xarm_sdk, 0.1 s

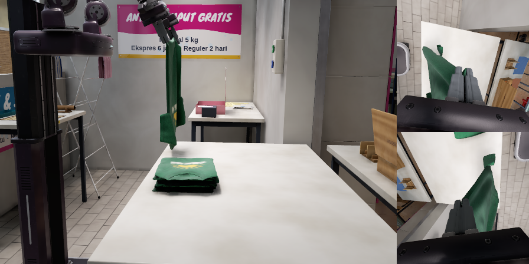R 395 -48 487, 40 17 -90, -92 4 -40, 3. L 398 275 495, 43 13 -89, 90 -5 43, 6. Base. Camera 614 -1481 400, -6 98 -18, 100 6 1
right.set_servo_cartesian([395.4, -48.0, 487.4, -156.3, 9.7, -88.1])
right.set_gripper_position(23)
left.set_servo_cartesian([398.2, 274.9, 494.7, 154.5, -7.8, 90.9])
left.set_gripper_position(59)
base.move(0.0, 0.0, 0.0)

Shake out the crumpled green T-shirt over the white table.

right.set_servo_cartesian([394.5, -48.2, 487.7, -156.3, 9.8, -88.0])
right.set_gripper_position(0)
left.set_servo_cartesian([397.3, 275.5, 495.6, 154.3, -12.8, 90.9])
left.set_gripper_position(33)
base.move(-0.1, 0.0, 0.0)
